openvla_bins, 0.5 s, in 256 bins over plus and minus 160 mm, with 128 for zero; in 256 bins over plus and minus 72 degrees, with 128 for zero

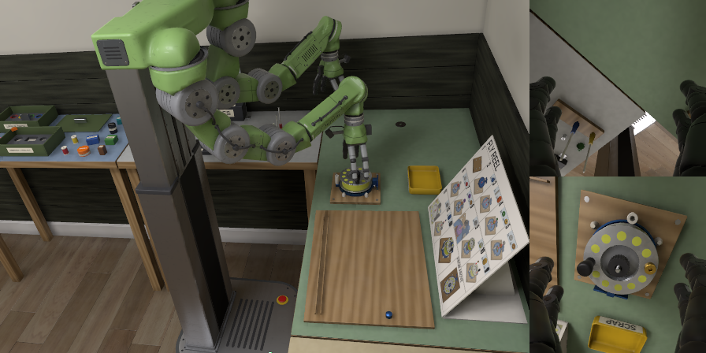R 293 -37 1621, 11 87 49, -6 -48 87, 126, tips 18 -76 146, 18 74 147, -18 74 147, -18 -73 147. L 245 -293 1846, 12 81 58, 54 44 -72, 126, tips 18 74 147, 18 -74 147, -18 -74 147, -18 74 147. Base. Camera 1041, -12 -81 -58

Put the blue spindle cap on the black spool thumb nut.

127 132 78 129 128 126 215 128 140 129 128 116 128 128 116 128 128 139 128 128 128 128 128 128 128 255 128 128 128 128 128 128 128 128 128 128 128 128 128 128 128
